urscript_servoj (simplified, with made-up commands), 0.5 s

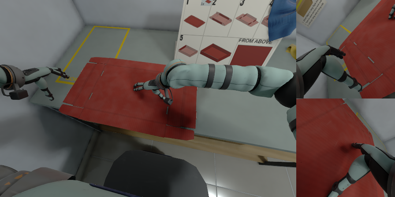R joints 87 34 -79 103 83 -56 28, 447 81 775, 0 -2 -100, 21 98 -2, 81, tips 14 -32 89, 22 118 85, 5 127 85. L joints -38 75 57 139 96 -76 53, 356 410 900, 0 -1 -100, -100 0 0, 81, tips 13 10 103, 18 -89 104, 3 -89 105. Torso joints 148. Base. Head 12 48. Camera 196 19 1237, 44 14 -89, 20 -98 -5
right: servoj([1.5223, 0.5974, -1.3753, 1.8013, 1.4473, -0.9710, 0.4911])
right: rq_move(0)
right: set_thumb([0.014, -0.032, 0.089])
right: set_index([0.022, 0.118, 0.085])
right: set_middle([0.005, 0.127, 0.085])
left: servoj([-0.6635, 1.3103, 0.9950, 2.4271, 1.6761, -1.3311, 0.9187])
left: rq_move(0)
left: set_thumb([0.013, 0.010, 0.103])
left: set_index([0.018, -0.089, 0.104])
left: set_middle([0.003, -0.089, 0.105])
set_torso([0.148])
set_base([0.000, 0.000, 0.0000])
set_head([0.2070, 0.8384])

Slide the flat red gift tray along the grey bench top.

right: servoj([1.4584, 0.7964, -1.3668, 1.9347, 1.4907, -0.9309, 0.3772])
right: rq_move(1)
right: set_thumb([0.012, -0.031, 0.089])
right: set_index([0.022, 0.117, 0.085])
right: set_middle([0.000, 0.123, 0.087])
left: servoj([-0.6631, 1.3134, 0.9961, 2.4262, 1.6772, -1.3321, 0.9209])
set_base([0.000, 0.000, -0.0001])
set_head([0.2043, 0.8379])
